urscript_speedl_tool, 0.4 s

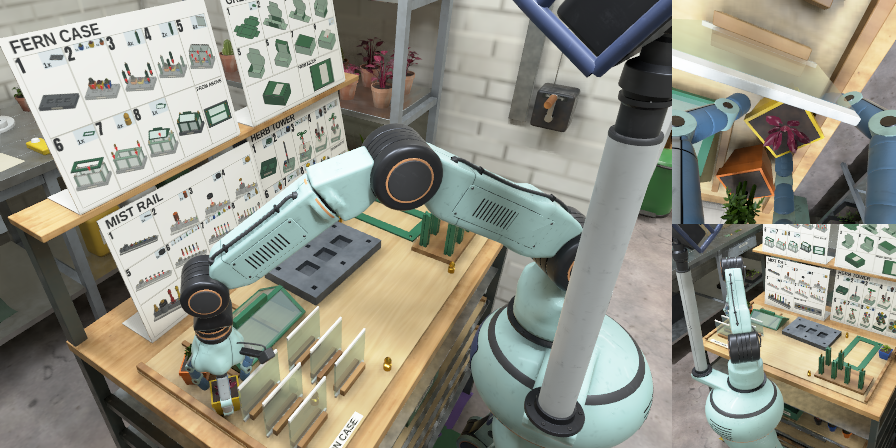R -201 756 559, 0 100 0, -69 0 -72, 66, tips 0 -41 147, 36 21 147, -36 21 147. Base. Camera 810, 0 57 82, 100 0 0

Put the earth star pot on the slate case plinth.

speedl(in_tool([0.001, 0.001, 0.001, 0.00, 0.00, 0.00]), a=5)
rq_move(159)
set_thumb([0.000, 0.009, -0.001])
set_index([-0.012, -0.009, 0.000])
set_middle([0.004, -0.004, 0.000])
set_base([0.000, 0.000, 0.000])
